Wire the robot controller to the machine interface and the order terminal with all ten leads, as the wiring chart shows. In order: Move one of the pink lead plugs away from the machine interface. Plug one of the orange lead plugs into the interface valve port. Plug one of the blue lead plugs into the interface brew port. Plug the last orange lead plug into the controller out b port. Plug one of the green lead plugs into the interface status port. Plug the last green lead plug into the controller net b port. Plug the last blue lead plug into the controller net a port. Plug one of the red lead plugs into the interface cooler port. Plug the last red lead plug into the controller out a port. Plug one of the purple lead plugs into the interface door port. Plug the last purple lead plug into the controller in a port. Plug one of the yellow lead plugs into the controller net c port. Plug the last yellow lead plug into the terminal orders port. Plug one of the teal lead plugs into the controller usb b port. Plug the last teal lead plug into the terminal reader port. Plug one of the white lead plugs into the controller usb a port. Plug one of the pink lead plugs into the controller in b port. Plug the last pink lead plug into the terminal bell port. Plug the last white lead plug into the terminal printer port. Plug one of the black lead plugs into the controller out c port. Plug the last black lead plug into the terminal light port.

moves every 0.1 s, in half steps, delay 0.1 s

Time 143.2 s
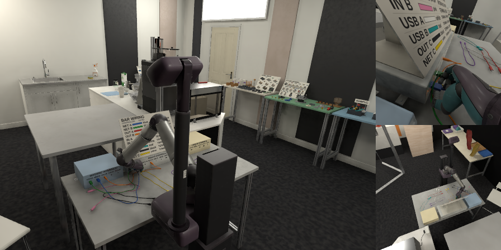C521 R416716604477589539577493563009t517530606i518564608m506544574r490540566l479539560e465607549

hold
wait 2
Rt500505500i500495500
Ri501495500
Ri501495499
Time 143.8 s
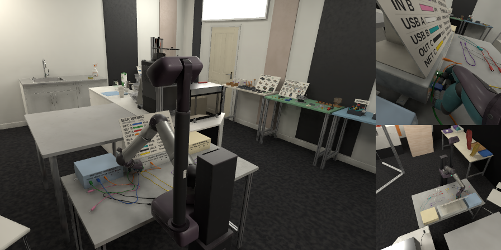C521 R416716604477589539577493563007t517532606i518563608m506544574r490540566l479539560e465607549

R503500499t500501500i500500499
Rt501502498i501495497m500500499r500500499l500500499
Rt501509495i502488494m500500497r500500497l500500497
R503500499t502515492i504483491
Rt501516492i503483491m500500497r500500497l501500497
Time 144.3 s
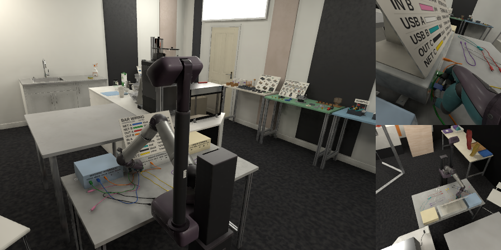C521 R416716604476589539577493563004t518533606i518560607m506544572r490541564l479539558e465607549

Rm500500497r500500497l501501498
Rt502517491m500500497l501501498
Ri503483490m500500497r500500497l500500498
Rm500500497l500500498
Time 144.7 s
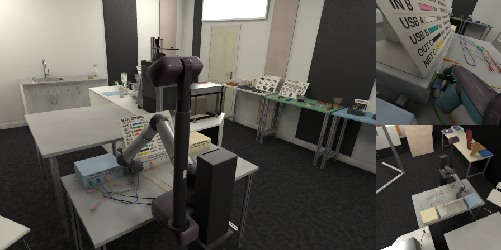C521 R417716604476589539577493563003t519533607i520560608m506544569r490541561l479540555e465607549

R501500498t501517490m500500497r500501497l500500498
R504502495
R506502496m500500497r500501498l500501498
hold
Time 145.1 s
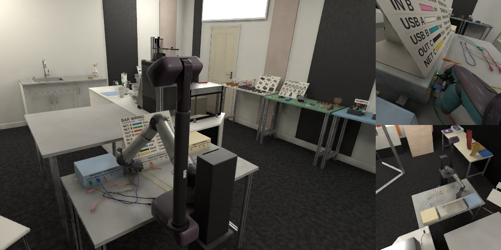C521 R416716604476589539577493563004t518533607i518560608m506544565r490541558l479540553e465607549

Rm500501498r499501498
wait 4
R506500496
hold
R506498496
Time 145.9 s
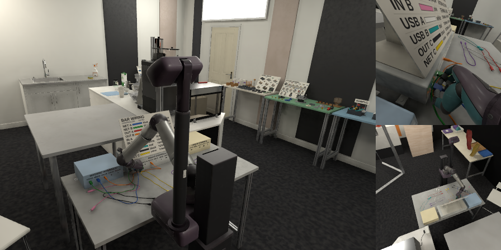C521 R416716604476589539577493563004t519533607i518559608m506545563r490542556l478541551e466607549

hold
hold
R506500496
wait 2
R503500497t501516491i503485491m500500501r500501500
R503502499t500508496i502493495m500499505r500499504l500500502
Rt499499500i500502498m500501507r500498508l500499504
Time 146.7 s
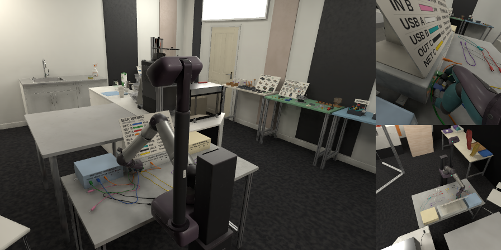C521 R416716604476589539577493563004t519533607i519559608m506545563r490542556l478541551e466607549

R503500499t498496500i498506500m500499509l501498507
R512494488t498495500i498506500m500500507r500500503
R525484474t499495500i499505500r500500502l501499504
R538462465t500498500i499504500m500500502r500500502l500500502
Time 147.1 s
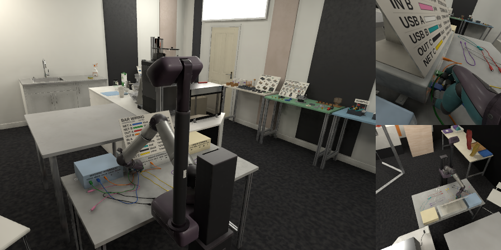C521 R417715603476589539577493563010t517529607i518564608m506544573r490540564l479539558e466605548

R553442463
R582430461500496500500t500501500i500500501
R610432463500492500500i500498500r500500501
R629448469499482502500
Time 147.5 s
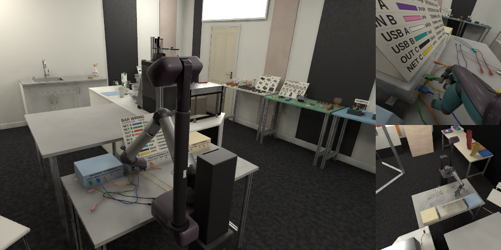C521 R428706596476589539576493564012t517528607i517567608m506544574r490540566l479539560e476591543

R634468476499470502500
R638484482497460501500
R640494488497452501500
R635500490497450501500e608464477
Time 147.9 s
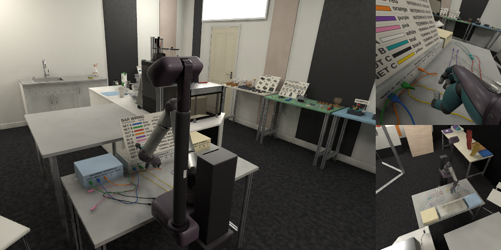C521 R452700593468589533563494578011t517529607i517566608m506544574r490540566l479539560e494579535

R629506489497452501500e616478488
R617508490497454501500
R608510495499454502500
R602510499499454502500
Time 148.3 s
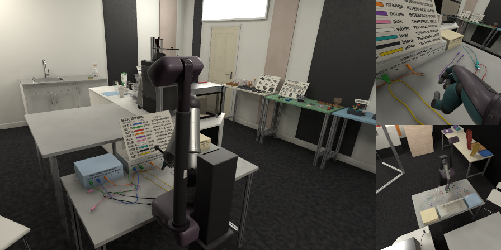C521 R474701591459589521537495593011t517529607i517565608m506544574r490540566l479539560e515576534

R597512501499454502500
R590516502499454502500
R583518501499452502500
R576520502499452502500
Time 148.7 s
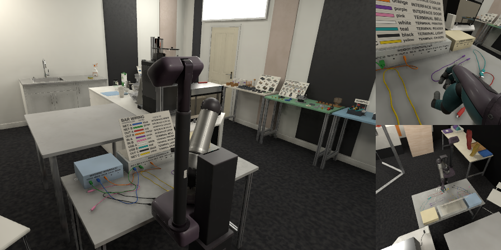C521 R490704591454589507510497599011t517529607i517565608m506544574r490540566l479539560e543582531

R567518502499456502500
R559516505500460500500
R555512506500462500500e690686405
R556516508501460498500e654700410
